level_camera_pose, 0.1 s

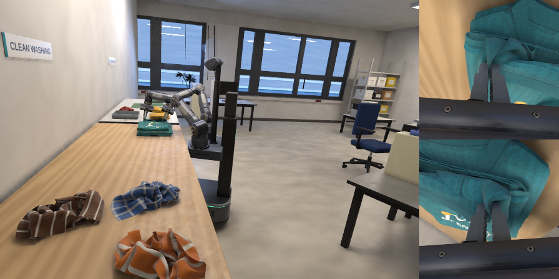R -372 431 2071, -17 75 -64, 91 37 20, 7. L -546 428 2035, -8 86 -50, 96 21 21, 3. Base. Camera 1318, 2 28 96, 100 -7 0
R407608768483575436591537520007 L363607759492586450596521521003 B500500500

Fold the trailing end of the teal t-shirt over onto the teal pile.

L363607759492586450596521521000
